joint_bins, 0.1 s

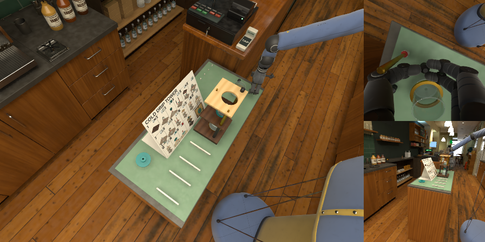R joints 87 72 -122 97 -60 -1 4, 567 -629 899, -10 3 -99, -34 94 7, 8, tips 0 -18 158, 15 13 160, -15 12 160. Torso joints 928. Base. Camera 583 354 1910, 21 -43 -88, -83 -56 8

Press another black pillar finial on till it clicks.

132 129 131 134 121 127 127 0 128 128 128 128 128 128 128 128 128 128 128 128 128
